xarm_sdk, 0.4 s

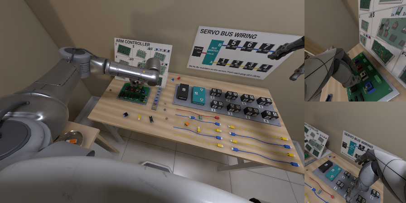R 584 -367 389, -5 29 -95, 99 17 0, 104, tips 9 -10 133, 25 112 135, 6 113 135, -11 113 131. L 625 249 74, 0 4 -100, -7 -100 -4, 10, tips 16 -32 134, 16 -69 135, 7 -47 80, -11 -44 71. Base. Head 14 54. Camera 126 16 648, 56 15 -82, 25 -97 0
right.set_servo_cartesian([583.7, -367.1, 389.2, 179.9, -17.3, 99.9])
right.set_gripper_position(850)
right.move_thumb(8.8, -9.9, 133.1)
right.move_index(24.9, 112.3, 134.9)
right.move_middle(6.5, 112.7, 135.3)
right.move_ring(-11.4, 113.1, 131.3)
left.set_servo_cartesian([625.4, 249.0, 73.6, -177.6, 0.2, -3.8])
left.set_gripper_position(79)
left.move_thumb(15.5, -32.1, 133.9)
left.move_index(16.3, -68.6, 135.4)
left.move_middle(6.8, -47.1, 79.9)
left.move_ring(-10.7, -43.8, 70.8)
base.move(0.0, 0.0, 0.0)
head.move(14.3, 54.4)

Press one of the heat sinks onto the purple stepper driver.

right.set_servo_cartesian([583.8, -366.5, 389.2, 180.0, -17.2, 99.9])
right.move_middle(6.5, 112.7, 135.4)
left.set_servo_cartesian([614.1, 312.4, 72.3, -177.9, 0.1, -21.0])
left.set_gripper_position(85)
left.move_thumb(15.5, -31.1, 134.0)
left.move_index(16.0, -69.8, 135.4)
left.move_middle(6.7, -47.0, 79.9)
left.move_ring(-10.7, -43.8, 71.0)
base.move(0.0, 0.1, 0.0)
head.move(14.4, 54.4)
